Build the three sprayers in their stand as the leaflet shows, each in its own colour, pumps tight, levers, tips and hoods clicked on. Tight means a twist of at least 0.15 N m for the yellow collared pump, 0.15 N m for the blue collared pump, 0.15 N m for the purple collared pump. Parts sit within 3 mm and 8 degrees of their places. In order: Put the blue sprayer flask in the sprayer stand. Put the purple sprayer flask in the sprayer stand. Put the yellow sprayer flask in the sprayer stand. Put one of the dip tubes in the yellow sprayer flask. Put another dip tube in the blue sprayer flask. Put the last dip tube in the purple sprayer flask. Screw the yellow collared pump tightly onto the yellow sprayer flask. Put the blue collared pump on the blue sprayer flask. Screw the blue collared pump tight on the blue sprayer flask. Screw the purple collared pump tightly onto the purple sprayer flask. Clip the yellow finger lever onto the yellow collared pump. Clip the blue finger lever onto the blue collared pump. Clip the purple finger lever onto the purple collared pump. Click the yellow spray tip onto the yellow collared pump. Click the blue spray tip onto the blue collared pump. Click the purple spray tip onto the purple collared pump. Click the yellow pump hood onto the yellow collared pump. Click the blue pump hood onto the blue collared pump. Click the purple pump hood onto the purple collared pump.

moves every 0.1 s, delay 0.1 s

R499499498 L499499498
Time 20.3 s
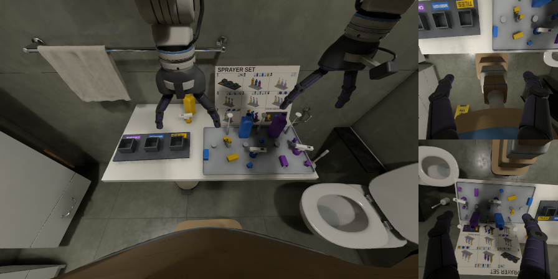C552 R570560326500600500400500497126t500426646i500574647e601489282 L489567315500600500600500503126t500575646i500426647e441493289

R499496498 L499497498
R499490498e498492501 L499490499e501493501
R499482499e498483502 L498482499e501485502
R498475499e497477502 L499476498e501479501
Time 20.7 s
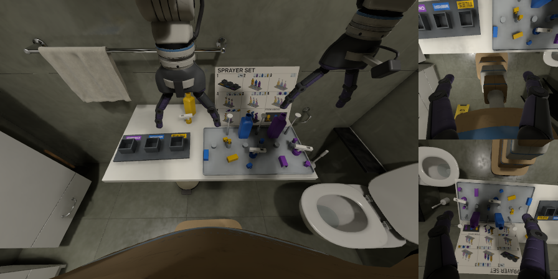C552 R570560326500600500400500497126t500426646i500574647e601490282 L489566315500600500600500503126t500575646i500426647e441494289

R498471498e496476501 L499472498e503477499
R499472498e496477500 L499472498e503478498
R499477499e497479501 L499477498e502480500
R499478499e497480502 L499479499e501481501
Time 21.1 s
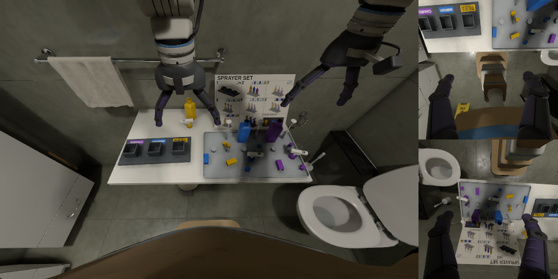C552 R570558327500600500400500497126t500426646i500574647e600489282 L489565316500600500600500503126t500575646i500426647e442494289

R499478499e498480502 L498479499e501481501
R498479499e499480502 L498479499e501482502
R498485498e501483503 L499485498e500485504
R499492498 L499492498e500492503
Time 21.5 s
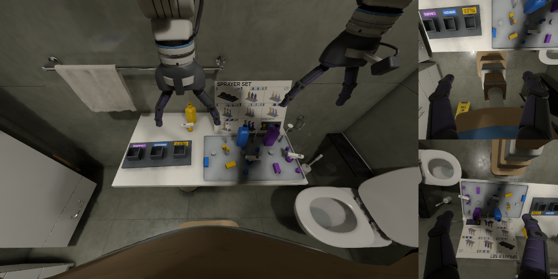C552 R570559327500600500400500497126t500426646i500574647e600489282 L489566316500600500600500503126t500575646i500426647e442494290

Le500499502
hold
hold
hold
R498508503500507500500e497503505 L487498498
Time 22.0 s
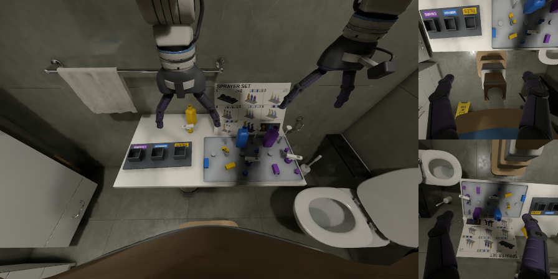C552 R570561327500600500400500497126t500426646i500574647e600489282 L489567316500600500600500503126t500575646i500426647e441494291

R497519508500514500500t500505500i500494500e495506509 L474499498e476493497
R496532515500523500500t500512500i500488500e493511514 L460499498e464487491
R495541519501530500500t500511500i500489500e494520522 L452499497e459484485
R496549522501535500500t500510499i500490499e495530528 L450499496e460485482
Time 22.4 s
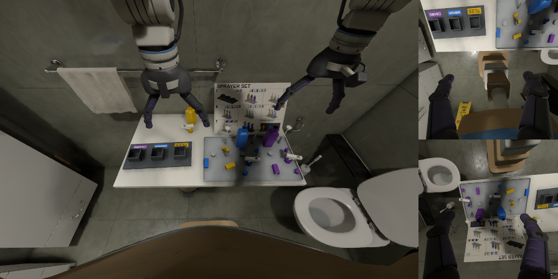C552 R569569331500600499401500517119t500431646i500567647e599491286 L479567316500600500600500503126t500575646i500426647e431491289

R496555525501539500500t500507500i500489500e493537531 L449498495e461490483
R496557526501540500500t500506500i500489500e491544532 L449498496
R496558526501541500500t500505500i500488500e487546530 L449498497
R496557526501540500500t500506500i500489500 L451499497e468500484
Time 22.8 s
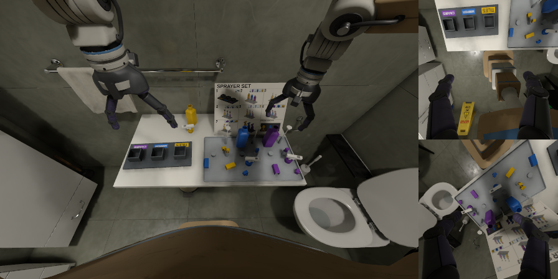C552 R568592342500600499425501566094t500443646i500554647e596506298 L458567315500600500600500503126t500575646i500426647e413487282

R496557526502540500500t500507500i500490500 L452499496e473498481
R497552523502537500500t500508500i500495500 L461499496e480499485
R498543519502531500500t500508500i500496500 L473498497
R498534515501524500500t500508500 L486498498
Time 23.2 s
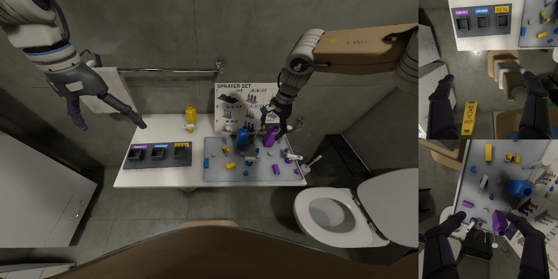C552 R567615353500600499472501596074t500451646i500542647e589524307 L439567314501600500600499503126t500575646i500426647e401487274

R499523510501517500500t500501500i500491499
R500511505501509500500t500499500i500499500
Rt500505499i500494499
Rt500504500i500503500
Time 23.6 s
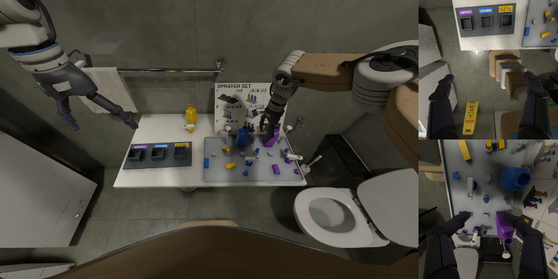C552 R566626358500600499498501600064t500456646i500537646e582535310 L436567314500600500600500502126t500575646i500426647e399487272

Ri500503500
hold
hold
R500498497
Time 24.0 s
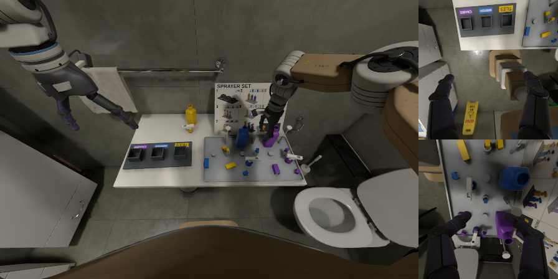C552 R566626358500600499498501600062t500460646i500539646e582535310 L436567314500600500600500503126t500575646i500426647e399487273

R501497496 L500498498
hold
hold
hold
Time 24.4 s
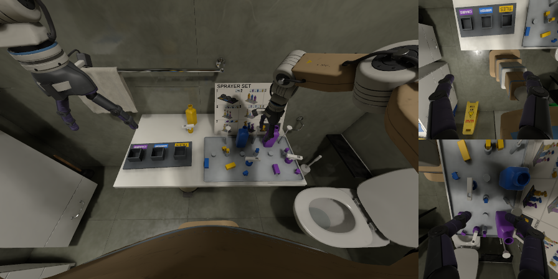C552 R566626358500600499498501600063t500460646i500539646e583535310 L435567314500600500600500503126t500575646i500426647e399487272

R500499498
L501499498 B505505500
B514515500
B522525500
R495499501500500499500 B527531500
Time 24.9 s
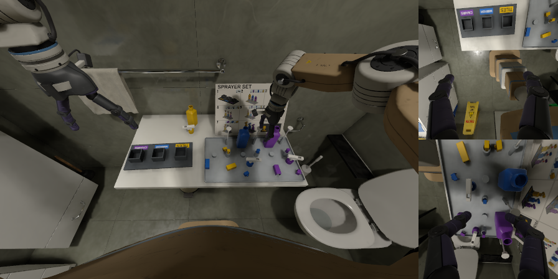C552 R565626359499600500498500600063t500460646i500539646e580535311 L435566314500600500600500503126t500575646i500426647e397487274

B528532500
B524527500
B516518500
hold
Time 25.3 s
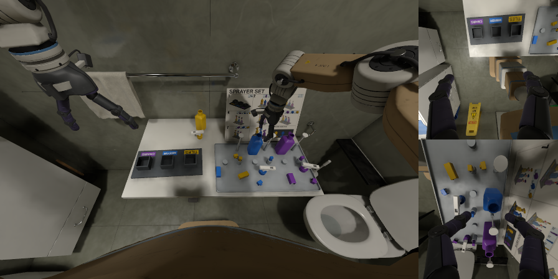C552 R566626358501600499498501600063t500460646i500540646e584535308 L436567314500600499600500503126t500575646i500426647e401487271

R505498495
hold
hold
hold
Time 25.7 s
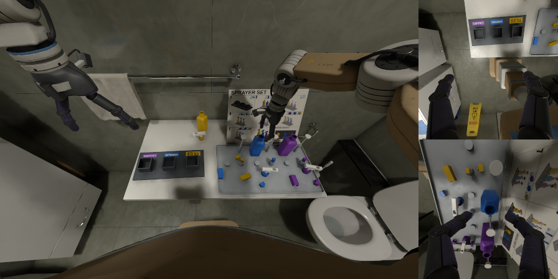C552 R566626358500600500498500600063t500460646i500540646e583534310 L436566313500600500600500502126t500575646i500426647e398487273

hold
hold
hold
L501498498
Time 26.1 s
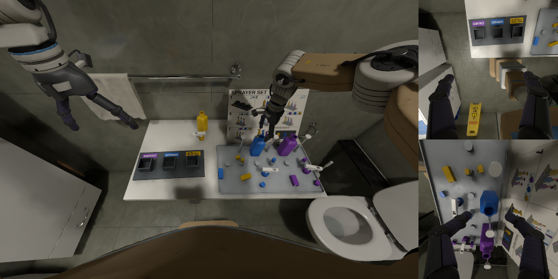C552 R566626358500600499498501600063t500460646i500540646e583535309 L436567314500600500600500503126t500575646i500426647e399487272

hold
hold
R501500498
R502501498
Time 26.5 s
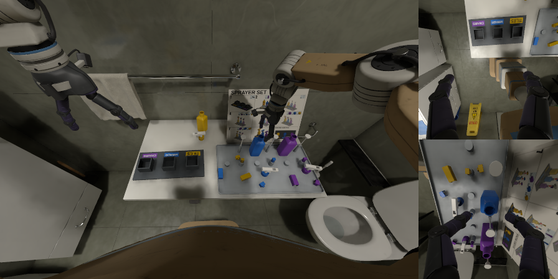C552 R566626358500600500498500600063t500460646i500540646e582535310 L436566314500600500600500503126t500575646i500426647e399487273

hold
hold
hold
R501508499501502501500
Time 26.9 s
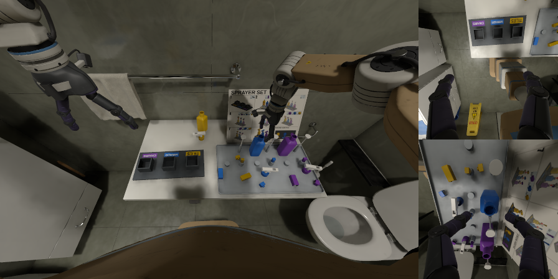C552 R566627358500600500498500600063t500460646i500540646e582535310 L436567314500600500600500503126t500575646i500426647e399487272

R503517500501504501500
R503523500
R501525499
R500527498
